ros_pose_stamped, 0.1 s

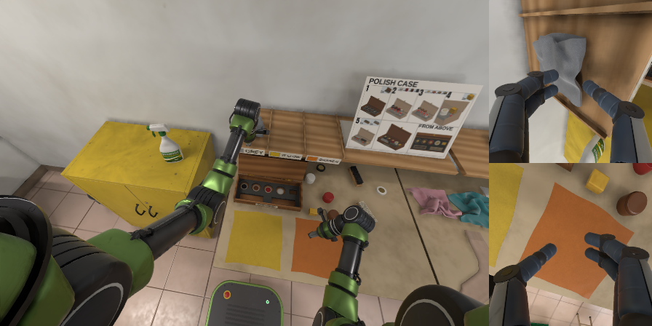R 421 -277 942, 26 0 -97, 48 -87 13, 37, tips 0 -28 145, 12 27 146, -12 27 147. L 751 76 1173, 71 -1 -70, -70 0 -71, 32, tips 0 25 146, 12 -24 146, -12 -24 147. Base. Camera 107 10 1811, 59 9 -80, 14 -99 0
right_pose: {position: {x: 0.4211, y: -0.2766, z: 0.9417}, orientation: {x: 0.958, y: 0.257, z: 0.125, w: 0.032}}
right_gripper: {position: 0.0373}
right_thumb: {thumb_x: 0.0000, thumb_y: -0.0277, thumb_z: 0.1450}
right_index: {index_x: 0.0115, index_y: 0.0266, index_z: 0.1462}
right_middle: {middle_x: -0.0115, middle_y: 0.0268, middle_z: 0.1465}
left_pose: {position: {x: 0.7514, y: 0.0760, z: 1.1735}, orientation: {x: -0.651, y: 0.655, z: -0.273, w: 0.271}}
left_gripper: {position: 0.0321}
left_thumb: {thumb_x: 0.0000, thumb_y: 0.0253, thumb_z: 0.1456}
left_index: {index_x: 0.0115, index_y: -0.0239, index_z: 0.1464}
left_middle: {middle_x: -0.0115, middle_y: -0.0240, middle_z: 0.1469}
base: {forward: 0.0000, left: 0.0000, turn_left: 0.000}

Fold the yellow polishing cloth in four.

right_pose: {position: {x: 0.4212, y: -0.2766, z: 0.9416}, orientation: {x: 0.958, y: 0.257, z: 0.125, w: 0.032}}
right_gripper: {position: 0.0375}
right_thumb: {thumb_x: 0.0000, thumb_y: -0.0285, thumb_z: 0.1451}
right_index: {index_x: 0.0115, index_y: 0.0267, index_z: 0.1461}
right_middle: {middle_x: -0.0115, middle_y: 0.0269, middle_z: 0.1464}
left_pose: {position: {x: 0.7451, y: 0.0762, z: 1.1796}, orientation: {x: -0.649, y: 0.652, z: -0.278, w: 0.275}}
left_gripper: {position: 0.0333}
left_thumb: {thumb_x: 0.0000, thumb_y: 0.0257, thumb_z: 0.1455}
left_index: {index_x: 0.0115, index_y: -0.0247, index_z: 0.1468}
left_middle: {middle_x: -0.0115, middle_y: -0.0250, middle_z: 0.1472}
base: {forward: 0.0000, left: 0.0001, turn_left: 0.000}
